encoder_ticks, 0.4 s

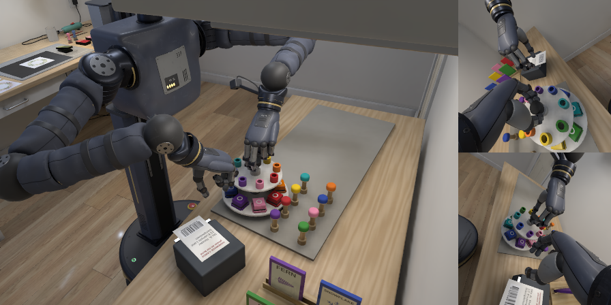R joints 51 69 -42 117 100 -72 -28, 444 -245 948, 0 0 -100, 37 93 0, 32, tips 15 23 124, 24 70 125, 7 71 125, -10 40 66, -21 39 59. L joints 94 20 -95 101 90 -48 5, 460 -91 935, 0 0 -100, -21 98 0, 24, tips 15 -26 124, 23 -66 125, 7 -66 125, -10 -42 56, -22 -42 51. Torso joints 632. Base. Camera 839 -716 1479, -49 66 -58, 82 57 -4
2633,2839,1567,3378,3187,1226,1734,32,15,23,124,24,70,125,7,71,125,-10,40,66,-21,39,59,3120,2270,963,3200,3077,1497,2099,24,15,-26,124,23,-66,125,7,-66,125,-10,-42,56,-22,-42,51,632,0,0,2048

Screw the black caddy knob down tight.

2633,2839,1567,3379,3186,1226,1735,32,15,23,125,24,70,125,7,71,126,-10,40,66,-21,39,59,3048,2232,1052,3067,3289,1355,1632,9,17,-45,118,23,-56,122,6,-56,122,-11,-42,56,-21,-42,51,632,0,0,2048
